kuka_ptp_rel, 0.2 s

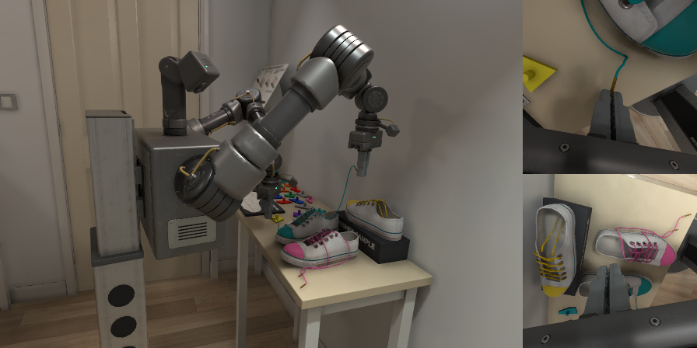R joints 142 15 -132 89 -67 50 47, 541 -203 285, 0 1 -100, -95 -32 -1, 2. L joints 116 11 -112 125 -62 12 150, 400 90 64, 0 0 -100, -79 -61 0, 2. Torso joints 609. Base. Camera -154 -898 507, 45 86 -25, 89 -46 4

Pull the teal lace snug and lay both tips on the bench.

R: PTP_REL {A1 0.07, A2 -0.26, A3 2.28, A4 -1.44, A5 5.15, A6 3.04, A7 -11.16}
R: GRIP(0.0)
L: PTP_REL {A1 -3.28, A2 -0.75, A3 -0.87, A4 2.18, A5 0.22, A6 -4.69, A7 6.96}
L: GRIP(0.4)
